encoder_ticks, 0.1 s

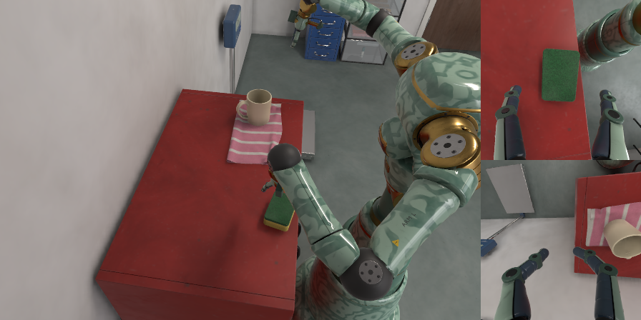R joints 57 80 -30 106 78 -106 -72, 355 -395 1111, 21 -15 -97, 2 99 -15, 26, tips 0 -19 96, 0 18 97. L joints 56 52 -51 118 85 -97 45, 340 141 994, -7 -25 -97, -98 22 1, 83, tips 0 50 97, 0 -49 97. Torso joints 425. Camera 369 668 1660, 10 -68 -73, -99 -15 1
2699,2960,1701,3254,2932,838,1232,26,0,-19,96,0,18,97,2688,2643,1471,3390,3020,945,2563,83,0,50,97,0,-49,97,425

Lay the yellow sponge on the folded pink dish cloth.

2699,2961,1702,3254,2932,838,1232,26,0,-19,96,0,19,97,2648,2637,1449,3382,2974,983,2549,83,0,50,97,0,-49,97,425
